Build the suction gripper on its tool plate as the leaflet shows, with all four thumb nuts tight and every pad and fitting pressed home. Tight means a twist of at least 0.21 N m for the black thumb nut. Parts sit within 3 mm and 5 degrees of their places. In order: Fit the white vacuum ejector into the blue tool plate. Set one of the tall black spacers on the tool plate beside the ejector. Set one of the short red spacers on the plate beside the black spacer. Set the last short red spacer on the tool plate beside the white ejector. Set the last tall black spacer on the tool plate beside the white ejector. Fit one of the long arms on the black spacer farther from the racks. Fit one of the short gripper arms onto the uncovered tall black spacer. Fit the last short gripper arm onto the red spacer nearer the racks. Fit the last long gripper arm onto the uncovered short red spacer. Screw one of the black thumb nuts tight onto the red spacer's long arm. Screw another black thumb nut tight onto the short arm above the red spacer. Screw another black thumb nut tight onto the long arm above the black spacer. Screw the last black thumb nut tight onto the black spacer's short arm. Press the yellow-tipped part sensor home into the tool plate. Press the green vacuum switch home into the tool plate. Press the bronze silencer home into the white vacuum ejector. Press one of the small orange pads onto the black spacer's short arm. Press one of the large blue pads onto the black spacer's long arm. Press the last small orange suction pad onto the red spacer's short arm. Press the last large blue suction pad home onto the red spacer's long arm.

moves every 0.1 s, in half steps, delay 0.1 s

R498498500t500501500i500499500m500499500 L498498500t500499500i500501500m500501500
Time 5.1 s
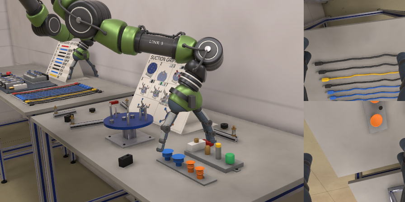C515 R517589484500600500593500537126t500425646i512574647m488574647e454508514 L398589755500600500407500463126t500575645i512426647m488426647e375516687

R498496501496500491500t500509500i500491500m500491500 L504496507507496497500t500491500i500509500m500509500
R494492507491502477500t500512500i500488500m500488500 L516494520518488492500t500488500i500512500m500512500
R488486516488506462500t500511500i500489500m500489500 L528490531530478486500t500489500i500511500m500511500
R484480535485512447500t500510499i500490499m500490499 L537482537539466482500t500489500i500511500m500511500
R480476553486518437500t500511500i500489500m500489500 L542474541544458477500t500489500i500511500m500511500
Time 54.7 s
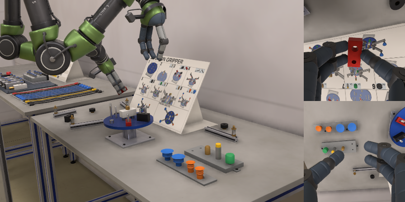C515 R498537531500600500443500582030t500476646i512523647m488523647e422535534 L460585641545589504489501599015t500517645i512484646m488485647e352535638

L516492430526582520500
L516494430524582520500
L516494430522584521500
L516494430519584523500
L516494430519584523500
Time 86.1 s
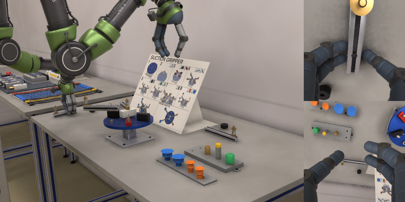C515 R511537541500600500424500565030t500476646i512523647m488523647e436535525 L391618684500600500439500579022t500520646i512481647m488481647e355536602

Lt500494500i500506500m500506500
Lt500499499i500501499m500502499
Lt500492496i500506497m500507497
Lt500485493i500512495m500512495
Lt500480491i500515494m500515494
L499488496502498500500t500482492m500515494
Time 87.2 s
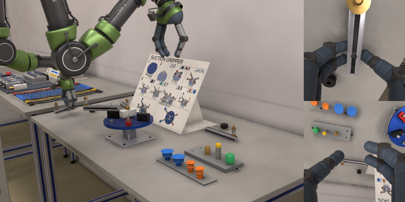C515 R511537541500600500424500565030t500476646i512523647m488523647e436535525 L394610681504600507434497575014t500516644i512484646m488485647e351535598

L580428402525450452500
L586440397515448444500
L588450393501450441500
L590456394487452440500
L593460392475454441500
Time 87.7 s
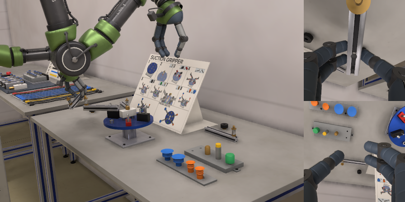C515 R511537541500600500424500565030t500476646i512523647m488523647e436535525 L412595661530591529413513547014t500516644i512484646m488485647e335532596

L593466392464454444500
L595468391456456453500
L597470391447458461500
L599472390443458470500
L601476390439458480500
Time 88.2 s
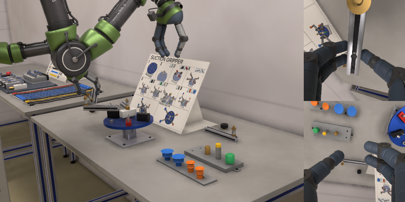C515 R511537541500600500424500565030t500476646i512523647m488523647e436535525 L433587638554581523416553508014t500516644i512484646m488485647e334532603

L601478390438458492500
L601478390440456501500
L603480390444454512500
L604482389448452521500
L606484389454450530500
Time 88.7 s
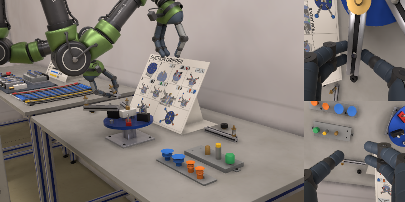C515 R511537541500600500424500565030t500476646i512523647m488523647e436535525 L455583614554584507425552458014t500516644i512484646m488485647e353536608

L606486387462446538500
L606488389471444547500
L606492389482442553500
L595496401490448551500
L576502419496458544500
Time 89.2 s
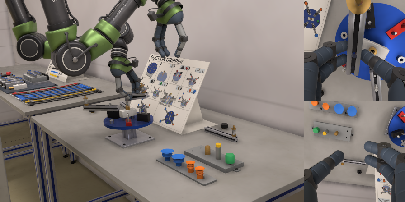C515 R511537541500600500424500565030t500476646i512523647m488523647e436535524 L477581590525597502441517421014t500516644i512484646m488485647e387532608

L550504446499470531500
L523502470
L507500489
hold
hold
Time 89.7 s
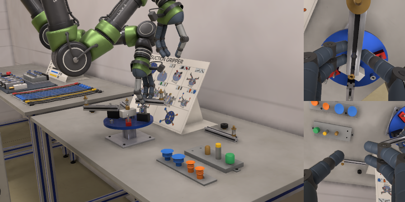C515 R511537541500600500424500565030t500476646i512523647m488523647e436535524 L487582579503600504456505410014t500516644i512484646m488485647e407523603

hold
Lt500484494i500516494m500516493
L498502501
L495506503
L495510505
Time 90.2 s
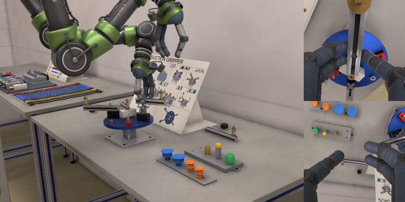C515 R511537541500600500424500565030t500476646i512523647m488523647e436535524 L487582579503600504456505410014t500516645i512484646m488485647e407523603

L495512503500502498500
L498512501
L498512500
L498512500
L496512501
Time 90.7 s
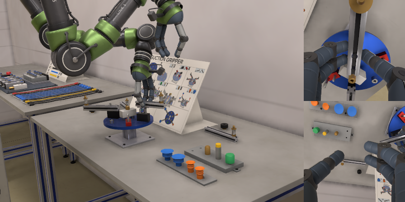C515 R511537541500600500424500565030t500476646i512523647m488523647e436535524 L487585579504600504455505411014t500516645i512485646m488485646e407523603

L496512501
L496512501
L498512501
hold
hold
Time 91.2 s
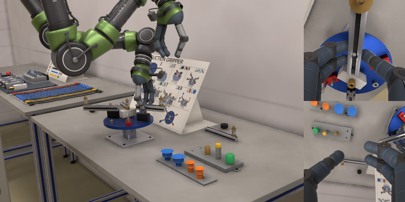C515 R511537541500600500424500565030t500476646i512523647m488523647e436535524 L487588579504600504455505411014t500516645i512485646m488485646e407523603

hold
hold
L498510501t500485494i500513495m500513495
L498520501500502500500t500489496i500509496m500510496
L498518501t500496499i500503499m500503499
L498508501t500501500i500499500m500499500
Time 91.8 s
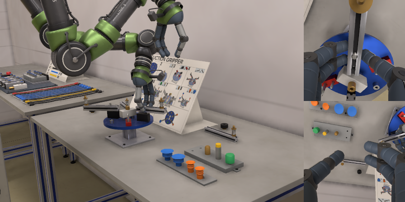C515 R511537541500600500424500565030t500476646i512523647m488523647e436535524 L487591580504600504455505411015t500517645i512485646m488485646e408523603

Lt500502500i500498500m500498500
Lt500503500i500497500m500497500
Lt500504500i500496500m500496500
Lt500508500i500493500m500493500
Lt500505500
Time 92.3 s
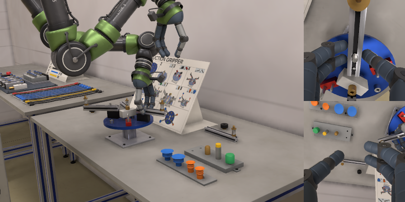C515 R511537541500600500424500565030t500476646i512523647m488523647e436535524 L487592580504600504455505411022t500520645i512481647m488482647e408523603

hold
Lm500498500
L497484503500498500500
L496462507500496500500
L490440533500484500500
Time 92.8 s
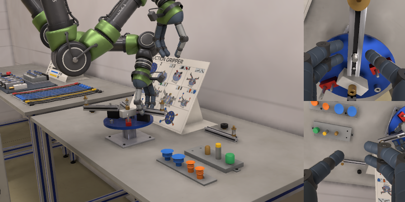C515 R511537541500600500424500565030t500476646i512523647m488523647e436535524 L487591580504600504455505411032t500525645i512475647m488476647e408523603

L479428571498462500500
L468432610496442499500t500498500i500502500m500502500
L461450635496428499500t500494499i500505499m500505499
L460468647496422499500t500498500i500502500m500502500
L459484651496418499500t500501500m500499500
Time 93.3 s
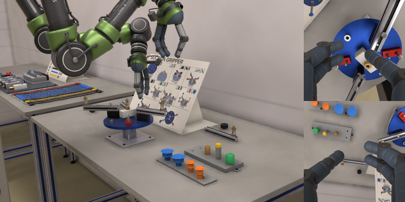C515 R511537541500600500424500565030t500476646i512523647m488523647e436535524 L484579596503600503483504402029t500523645i512477647m488477647e398528610

L461494651496418499500i500499500m500498500
L459502651498418500500
L459508651498418500500
L459512651500418500500
L459518651500418500500
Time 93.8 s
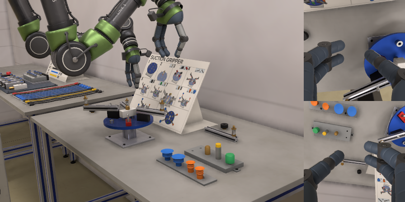C515 R511537541500600500424500565030t500476646i512523647m488523647e436535524 L475577628502600501542500409030t500524645i512478646m488477646e385532617

L461522651500418500500
L461526651500420498500
L461530649500420500500
L460536647500420500500
L462540647500420500500
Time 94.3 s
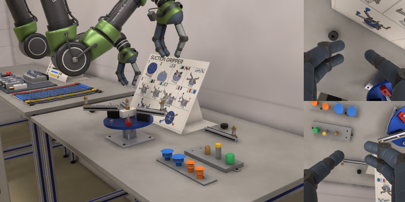C515 R511537541500600500424500565030t500476646i512523647m488523647e436535524 L467582661501600501587499450030t500524645i512477646m488477646e379533622

L462546645500422500500
L463552643502422500500
L464560637502424500500
L465574632502428500500
L470578610502440500500
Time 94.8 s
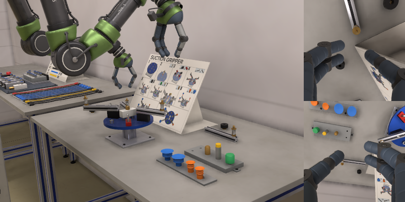C515 R511537541500600500424500565030t500476646i512523647m488523647e436535524 L460593692501600499600499507030t500524645i512477646m488477646e380531630

L478578577502458500500
L488560542502476500500
L494534517
hold
hold
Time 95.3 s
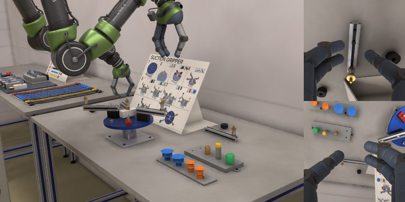C515 R511537541500600500424500565030t500476646i512523647m488523647e436535524 L456607708500600499593500536030t500524645i512477646m488477646e385528639

L499500498
hold
L500502500
L500514500
L499528498
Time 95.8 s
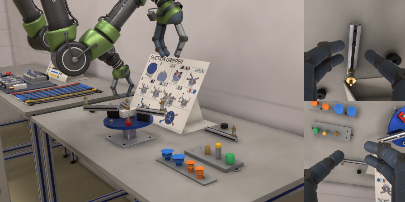C515 R511537541500600500424500565030t500476646i512523647m488523647e436535524 L455608708500600500593500536030t500524645i512477646m488477646e385528639

L499542496501500502500
L499548498
L499542498
L497534497t500496500i500504500m500503500
L499518498m500504500
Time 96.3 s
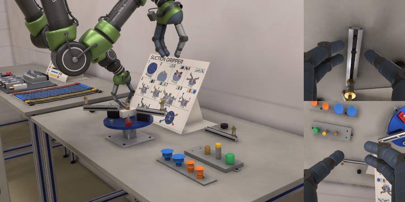C515 R511537541500600500424500565030t500476646i512523647m488523647e436535524 L455616708499600500593501536030t500524645i512477646m488477646e387526641

L499510498t500496500i500504500m500504500
Lt500496500i500505500m500504500
Lt500496500m500504500
Lt500496500i500505500m500504500
L498498500t500498500i500500501m500504500
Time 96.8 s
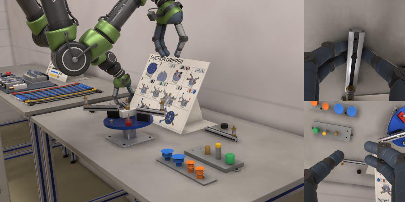C515 R511537541500600500424500565030t500476646i512523647m488523647e436535524 L455619708499600500593501536020t500519645i512482646m488482646e388525642

Lt500497499i500502499m500502499
Lt500490496i500508497m500507498
L499492498500502500500t500483492i500514494m500512495
L499480496500506500500t500482492i500515494m500514495
L499460485500516500500i500515494
L500440473500532500500m500514494
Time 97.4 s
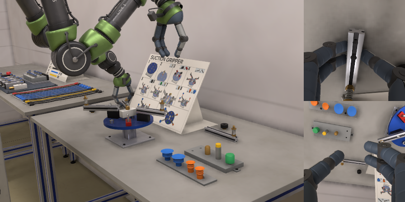C515 R511537541500600500424500565030t500476646i512523647m488523647e436535524 L456617708499600500594501534015t500516644i512484646m488484646e388526642

L503430460500552500500
L504432446500570500500
L506440438500582498500
L507450434500588498500
L507458434503590495500
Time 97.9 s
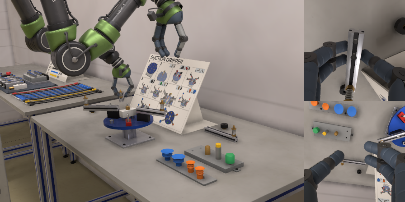C515 R511537541500600500424500565030t500476646i512523647m488523647e436535524 L457604698500600502600500490014t500516644i512484646m488484646e383529636

L505464433508590494500
L505468433510588492500
L506470431512588491500
L506474431515588489500
L505476433519588490500
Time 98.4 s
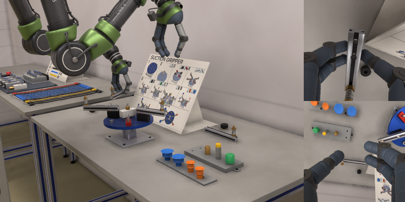C515 R511537541500600500424500565030t500476646i512523647m488523647e436535524 L458597684508599507573499431014t500516644i512484646m488484646e381531631

L503478433523586489500
L503478435525584487500
L503480435527584488500
L505480435529584490500
L505482435531584491500
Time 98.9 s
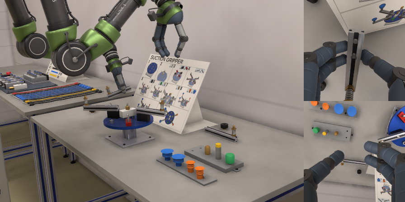C515 R511537541500600500424500565030t500476646i512523647m488523647e436535524 L460592670524596516517512402014t500516644i512484646m488484646e377533624

L503482433532582493500
L503482433534582496500
L503484433533582497500
L505484433535582500500
L505484433534582502500
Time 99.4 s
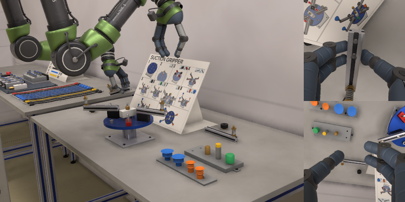C515 R511537541500600500424500565030t500476646i512523647m488523647e436535524 L461589656540590519459536416014t500516644i512484646m488484646e372535617

L505484433536582504500
L505484433536580506500
L505486433536580506500
L505484433536580506500
L503486433535582508500
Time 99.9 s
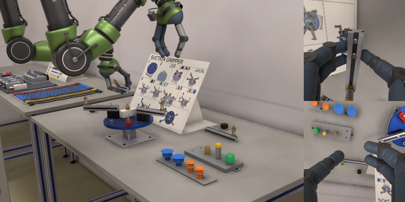C515 R511537541500600500424500565030t500476646i512523647m488523647e436535524 L463586642548586516421550466014t500516644i512484646m488484646e369536612

L505486433537582511500
L505488433536582512500
L507488434534580514500
L507488434533580518500t500485494i500516494m500515494
L507488434530580521500
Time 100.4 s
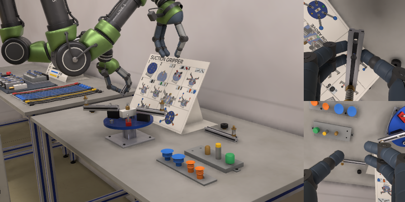C515 R511537541500600500424500565030t500476646i512523647m488523647e436535524 L465583629549587509414545525014t500516644i512484646m488484646e367536610

L507488436529582525500
L508488438526580529500
L508488440523580532500
L508490440518578537500
L509490443516574539500
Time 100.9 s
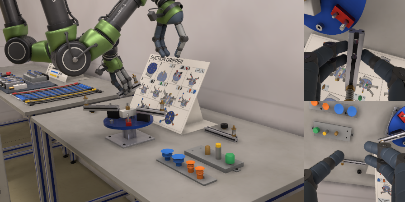C515 R511537541500600500424500565030t500476646i512523647m488523647e436535524 L466581615535594502441520578014t500516644i512485646m488484646e372535608

L508490446512570538500
L507490450510568535500
L505490450507568532500
L506490448506572526500
L505492442504578517500
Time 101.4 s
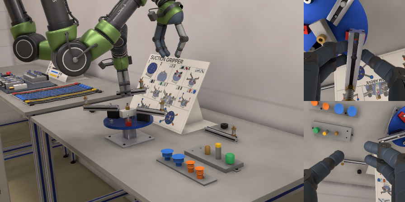C515 R511537541500600500424500565030t500476646i512523647m488523647e436535524 L468580602505600500492500600014t500516644i512485646m488484646e382533604

L504494437502584509500
L505494435500588502500
L505496435498590500500
L505500435498590500500
L505504435498590500500
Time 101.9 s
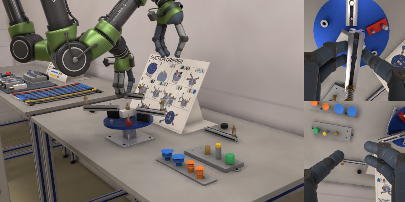C515 R511537541500600500424500565030t500476646i512523647m488523647e436535524 L470579588499600501553500585014t500516644i512485646m488484646e380534602

L505508435499590498500
L505512435499590498500
L505518435499588498500
L503526441498580500500
L503532451498566500500
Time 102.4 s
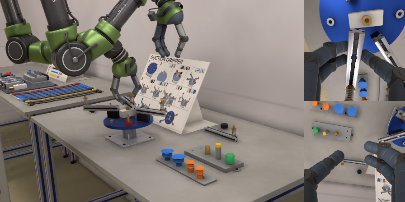C515 R511537541500600500424500565030t500476646i512523647m488523647e436535525 L471582574499600501594500533014t500516644i512485646m488484646e376534602

L501530467498546500500
L500518484
L497508493499510498500
hold
hold
